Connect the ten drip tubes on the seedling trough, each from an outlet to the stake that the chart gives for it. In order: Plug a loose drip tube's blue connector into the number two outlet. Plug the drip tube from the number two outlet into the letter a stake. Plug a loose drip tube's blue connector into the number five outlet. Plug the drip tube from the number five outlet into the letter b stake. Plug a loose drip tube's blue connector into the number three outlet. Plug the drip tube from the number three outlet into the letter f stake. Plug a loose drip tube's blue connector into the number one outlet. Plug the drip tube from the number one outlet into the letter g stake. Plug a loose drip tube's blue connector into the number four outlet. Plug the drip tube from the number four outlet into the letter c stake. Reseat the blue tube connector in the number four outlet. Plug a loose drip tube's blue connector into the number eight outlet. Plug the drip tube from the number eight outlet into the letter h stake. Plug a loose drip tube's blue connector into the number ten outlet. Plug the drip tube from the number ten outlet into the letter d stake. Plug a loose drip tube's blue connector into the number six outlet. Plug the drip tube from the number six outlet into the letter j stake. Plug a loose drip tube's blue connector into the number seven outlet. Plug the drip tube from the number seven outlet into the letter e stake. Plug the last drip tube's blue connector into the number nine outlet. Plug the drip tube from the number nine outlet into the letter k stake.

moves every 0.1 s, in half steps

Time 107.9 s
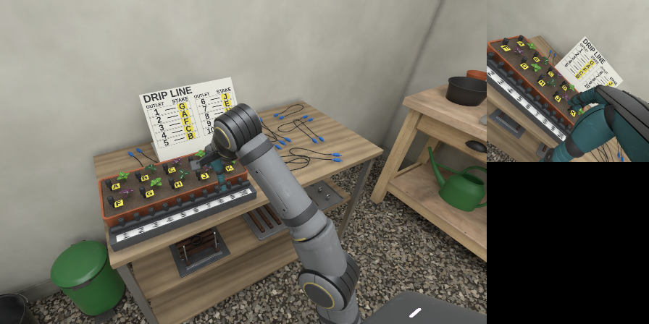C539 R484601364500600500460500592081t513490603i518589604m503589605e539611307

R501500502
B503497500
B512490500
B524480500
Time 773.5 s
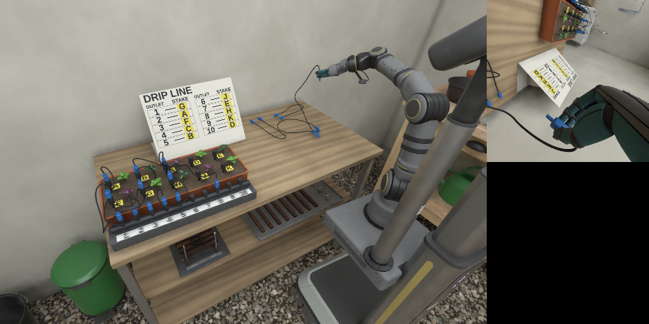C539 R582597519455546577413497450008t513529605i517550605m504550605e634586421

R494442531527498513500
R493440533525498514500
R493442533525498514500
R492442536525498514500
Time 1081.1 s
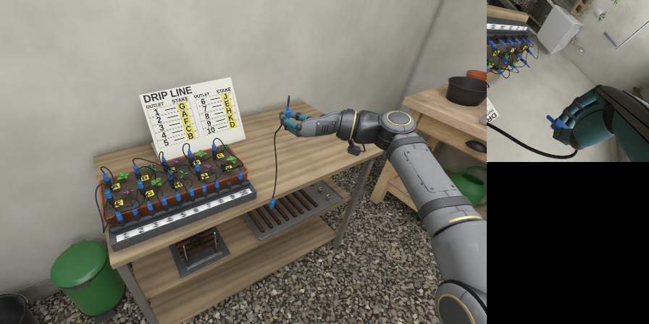C539 R526572383447506585415500447008t513529604i518549605m504550605e578589282

hold
hold
hold
hold
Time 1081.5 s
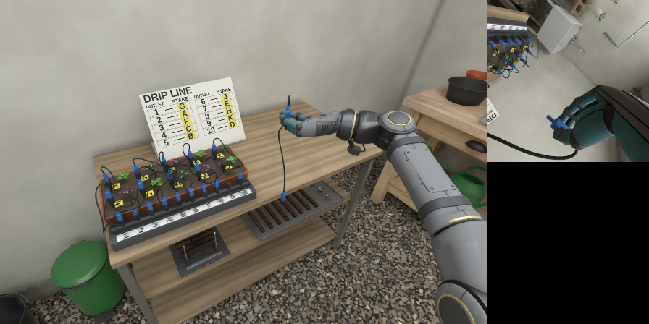C539 R526572383447506585415500447008t513529604i518549605m504550605e578589282

hold
hold
hold
hold
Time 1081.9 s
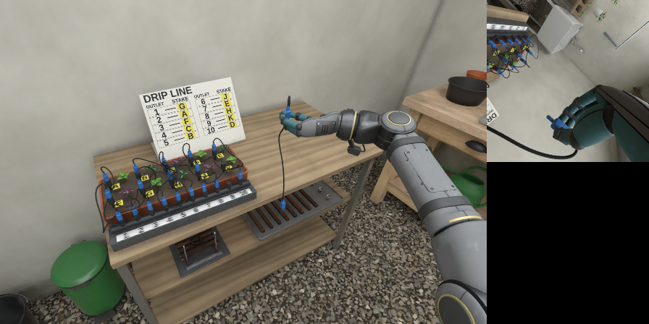C539 R526572383447506585415500447008t513529604i518549605m504550605e578589282

hold
hold
hold
hold
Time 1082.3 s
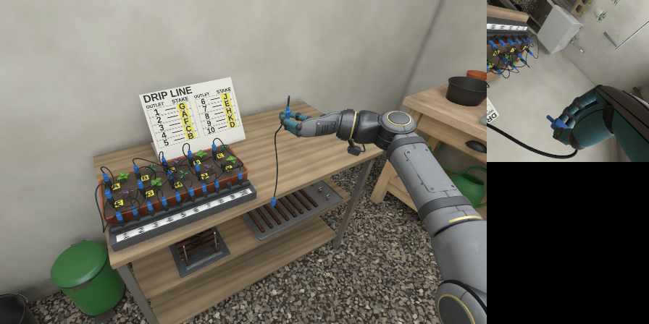C539 R526572383447506585415500447008t513529604i518549605m504550605e578589282

hold
hold
hold
hold
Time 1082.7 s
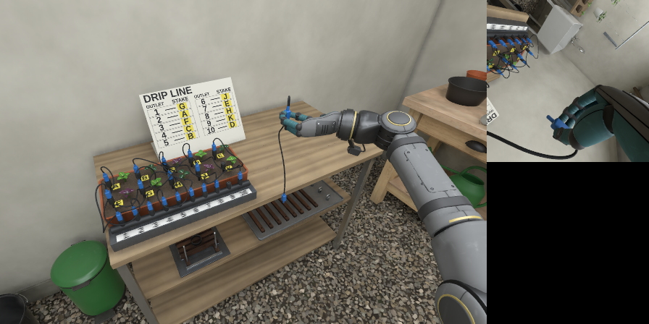C539 R526572383447506585415500447008t513529604i518549605m504550605e578589282

hold
hold
hold
hold
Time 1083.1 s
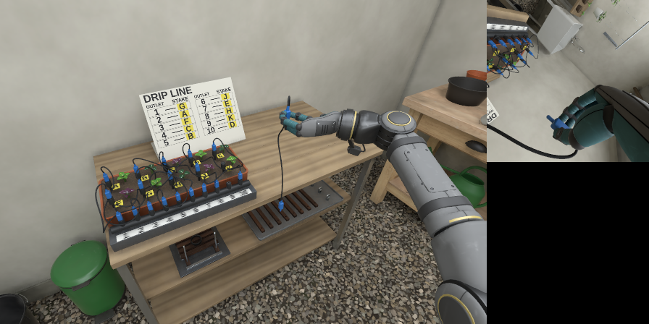C539 R526572383447506585415500447008t513529604i518549605m504550605e578589282

hold
hold
hold
hold
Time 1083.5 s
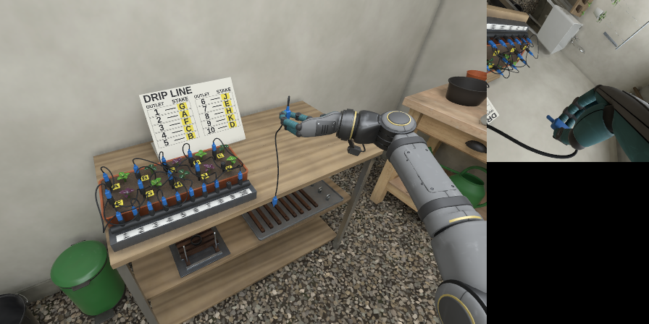C539 R526572383447506585415500447008t513529604i518549605m504550605e578589282

hold
hold
hold
hold
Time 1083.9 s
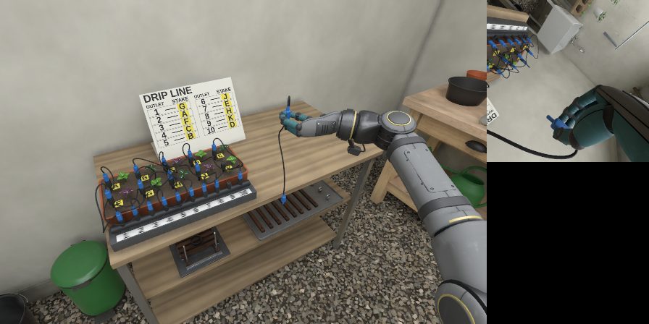C539 R526572383447506585415500447008t513529604i518549605m504550605e578589282

hold
hold
hold
hold
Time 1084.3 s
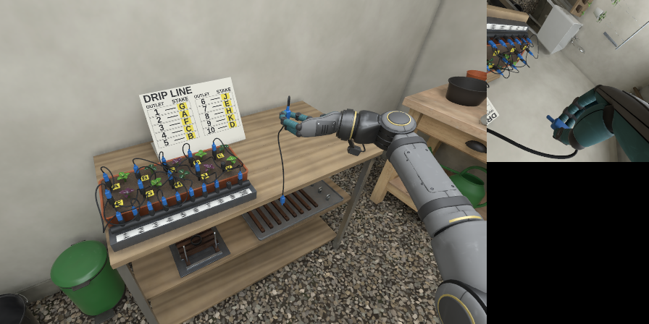C539 R526572383447506585415500447008t513529604i518549605m504550605e578589282

hold
hold
hold
hold
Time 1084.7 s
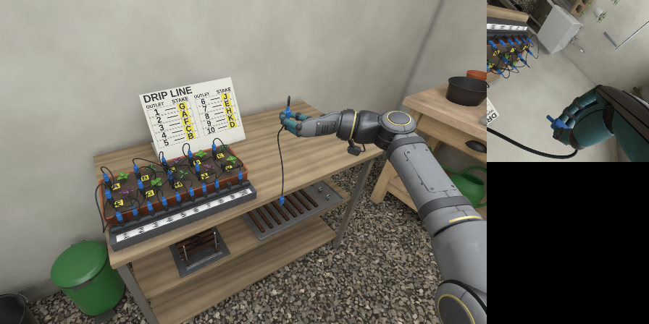C539 R526572383447506585415500447008t513529604i518549605m504550605e578589282

hold
hold
hold
hold
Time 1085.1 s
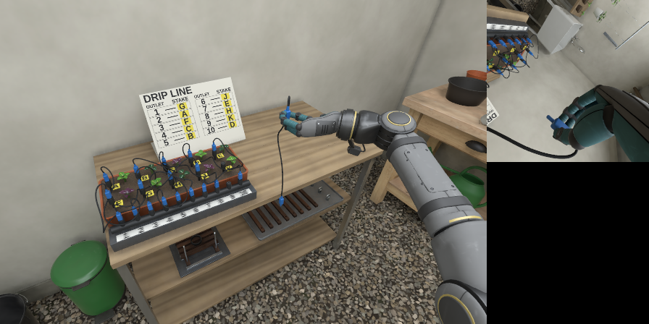C539 R526572383447506585415500447008t513529604i518549605m504550605e578589282

hold
Rt502515494i500491497
hold
hold
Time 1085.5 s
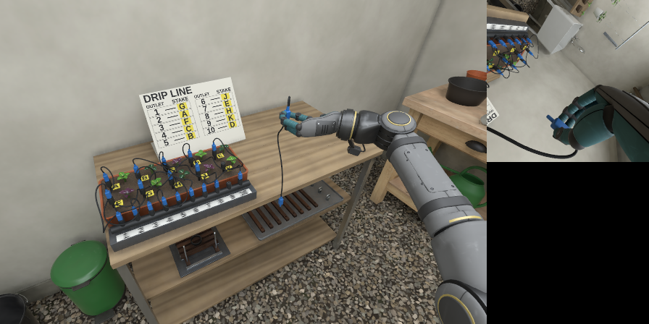C539 R526572383447506585415500447008t513529604i518550605m504550605e578589282

hold
hold
hold
hold
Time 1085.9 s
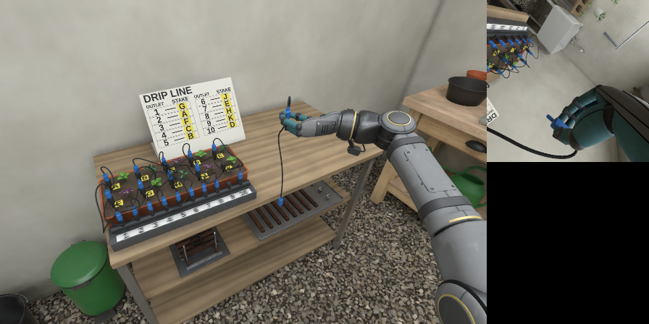C539 R526572383447506585415500447008t514529604i518550605m504550605e578589282

hold
R498512499
R493524496
R486546494498500499500
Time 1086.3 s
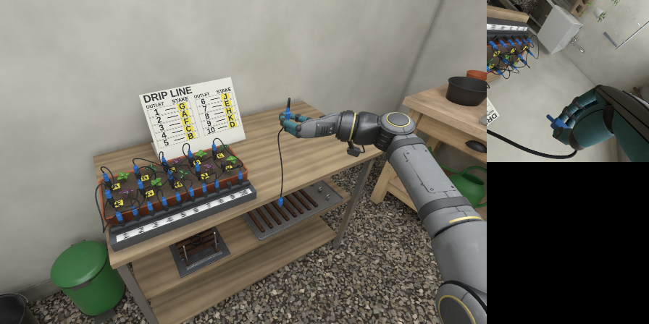C539 R526573382447506585415500447008t514529604i518550605m504550605e578588282

R481560493497502497500
R482562495495502497500e514494483
R486552494e530496487
R486546496497500497500e546500499
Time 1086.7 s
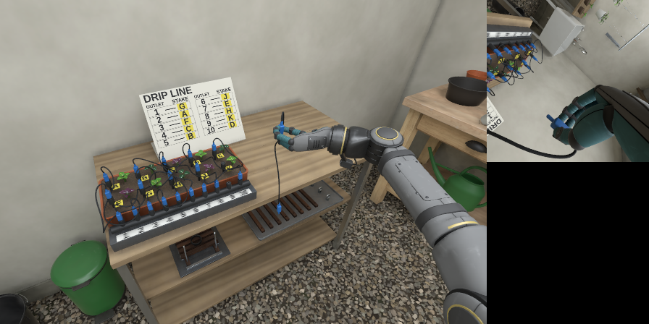C539 R523581381448508585415500448008t514529604i518550605m504550605e580587279

R488538495497500497500e557504504
R489526491499500498500e566508506
R490520488e567510508
R492516486502500499500e564512506
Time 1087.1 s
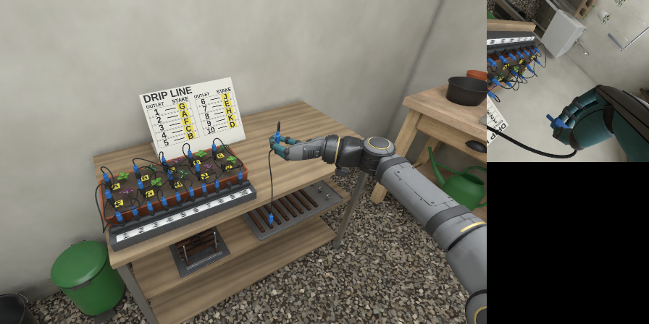C539 R522588381449510585414500449008t514529604i518550605m504550605e588588280

R483534486e572522517
R477558486499500498500e583534528
R468576482e591546540
R463584480
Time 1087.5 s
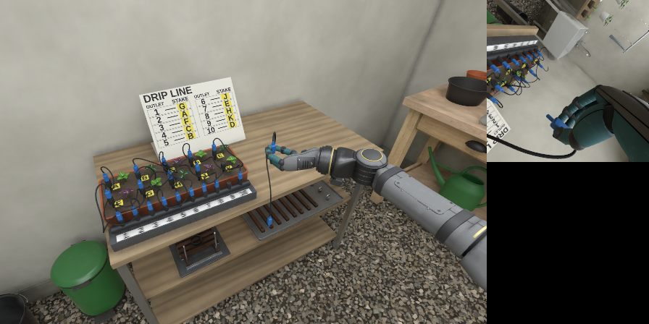C539 R519595379449511586414501449008t514529604i518550605m504550605e600592283

R455588476
R453590476
R450592477
R450592477
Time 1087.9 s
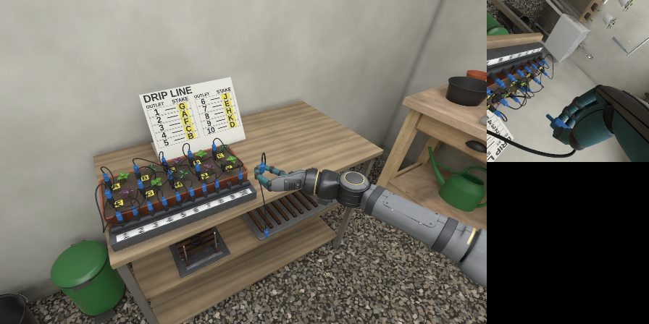C539 R512609376449510586414501449008t514529604i518550605m504550605e611602291

R450594477
R451594481
R453592495
R454592513
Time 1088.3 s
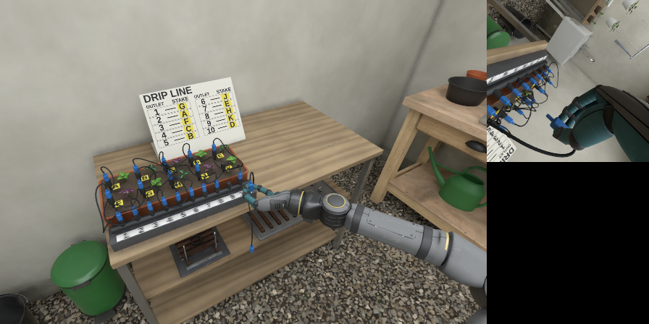C539 R505623373449510585414501449008t514530604i518550605m504550605e614613301

R456588534t500514495i499490496
R460584555e467576566
R463574571
R468564582e450572558
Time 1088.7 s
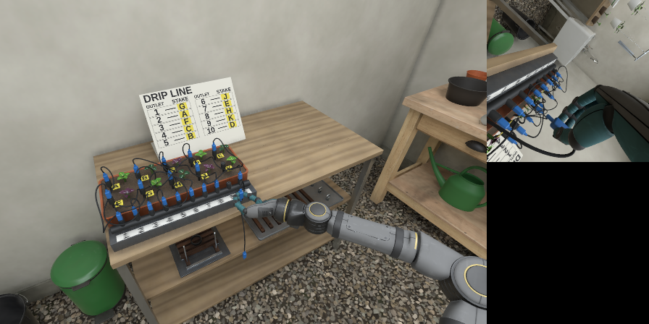C539 R498635380449510585414500449008t513529604i518549605m504550605e610624311

R470554590
R474546595e439568547
R475538599
R473532602e420564540
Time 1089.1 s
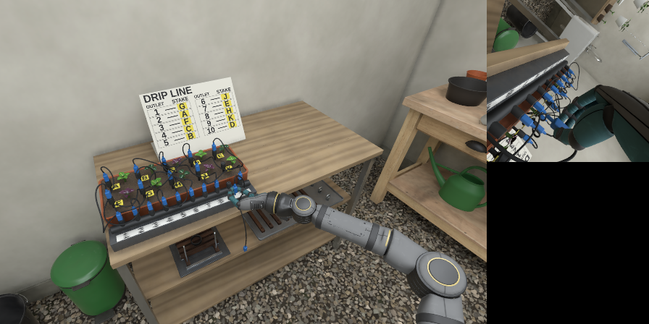C539 R494643393449510585414500448008t513529604i518549605m504550605e602634318

R473524600
R471520594
R475516580
R479510562
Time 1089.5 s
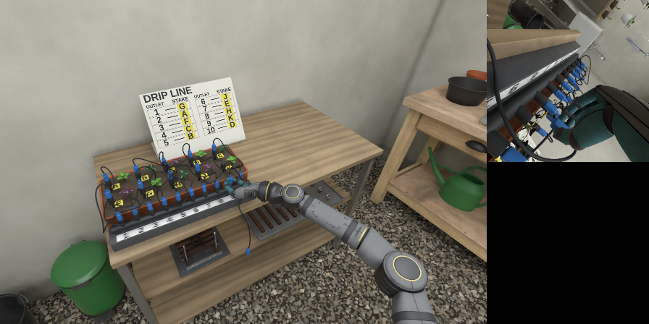C539 R490646408449511585414501448008t513529604i518549605m504550605e588642323

R485504542
R492502523
hold
hold
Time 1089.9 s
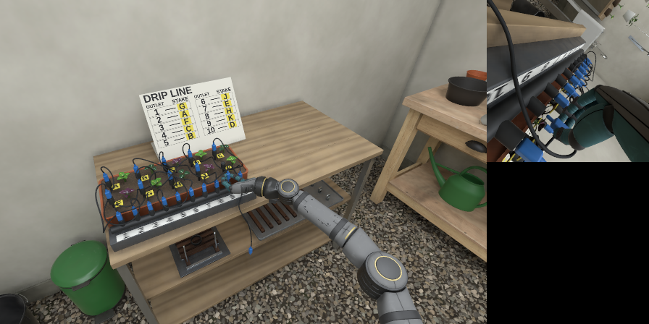C539 R488647413449511585414501448008t513529604i518549605m504550605e580644324

hold
hold
hold
hold
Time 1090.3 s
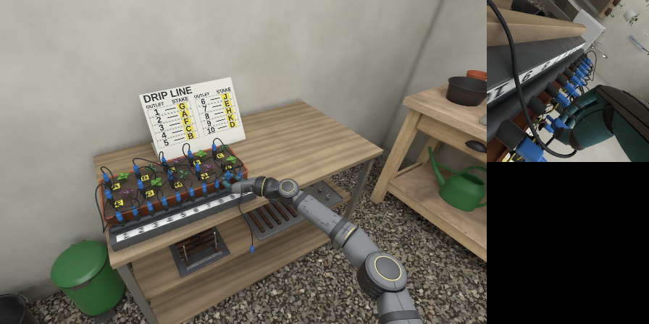C539 R488647413449511585414501449008t513529604i518549605m504550605e580644324

hold
R501498498
hold
hold
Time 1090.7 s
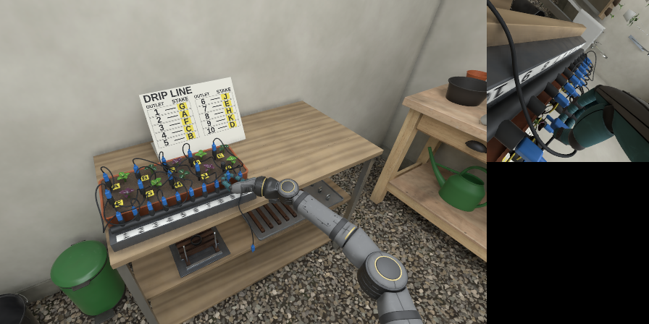C539 R488647413449511585414501449008t513529604i518549605m504550605e580644324

hold
hold
hold
hold
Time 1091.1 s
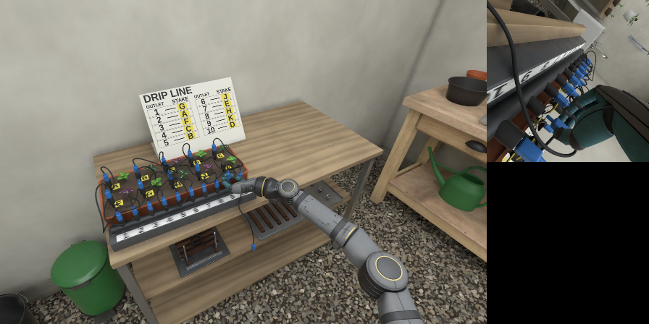C539 R488647413449511585414501449008t513529604i518549605m504550605e581644324

hold
hold
hold
hold
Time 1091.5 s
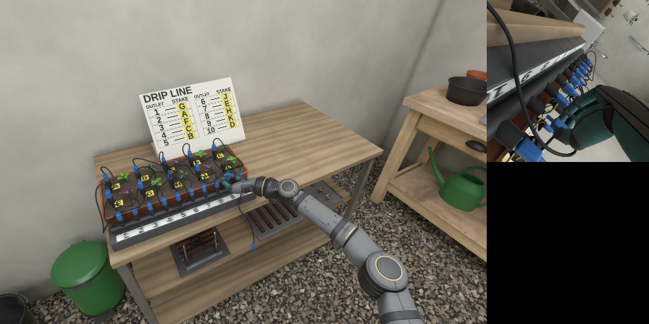C539 R488647413449511585414501449008t513529604i518549605m504550605e581644324

Rt502514495
hold
hold
hold
